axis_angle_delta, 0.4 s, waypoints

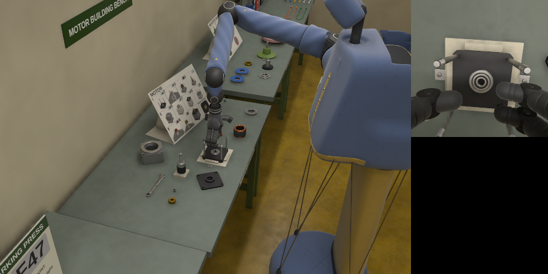R 610 -75 93, -1 -4 -100, 18 98 -4, 38, tips 0 -32 159, 15 29 161, -15 29 161. Base. Camera 417 1676 1319, 11 -82 -56, -99 -14 0

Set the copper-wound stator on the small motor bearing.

position: 0.0 0.0 3.6; rotation: -0.50 0.87 -0.07 0.3; gripper: 4.6; thumb: 0.0 -0.3 0.0; index: 0.0 0.5 0.0; middle: 0.0 0.5 0.0
base: 0.0 0.0 0.0
